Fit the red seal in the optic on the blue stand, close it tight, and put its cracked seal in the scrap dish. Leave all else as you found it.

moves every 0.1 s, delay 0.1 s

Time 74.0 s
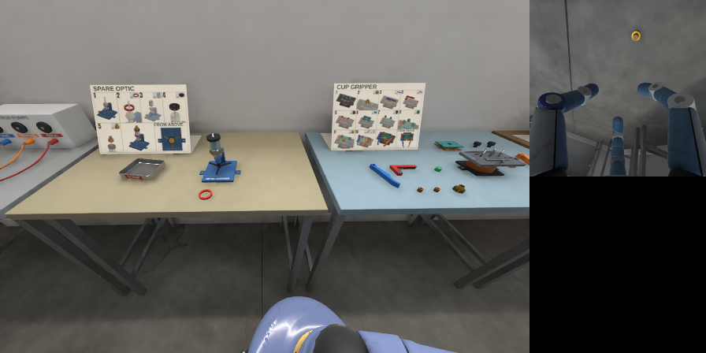C539 R646746240541591493508504600064t500460647i535520646m466520646e617608245

R500515500e500516500
R500515500e500516500
R500516500e500516500
R500516500e500516500
R500515500e499515500
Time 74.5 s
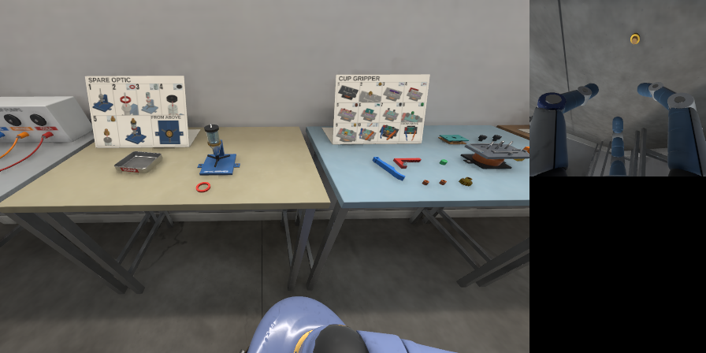C539 R646746240542591493508504600064t500460647i535520646m466520646e617608245

R500519500e500519500
R499519500e500520500
R500518500e500518500
R500517500e500517500
R500518500e500518500
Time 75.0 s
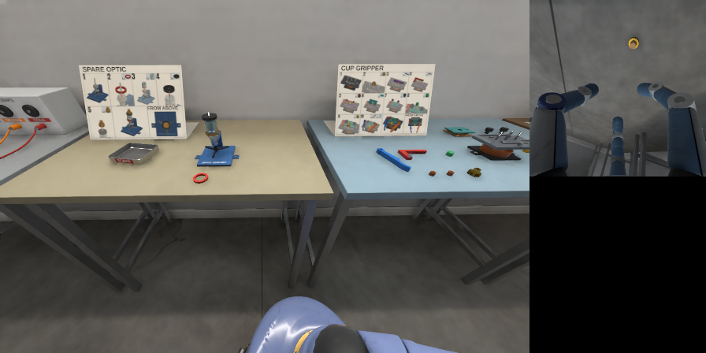C539 R646745240542591493508504600064t500460647i535520646m466520646e617608245

R500518500e500519500
R500517500e500518500
R500516500e500516500
R500517500e500517500
R500517500e500518500
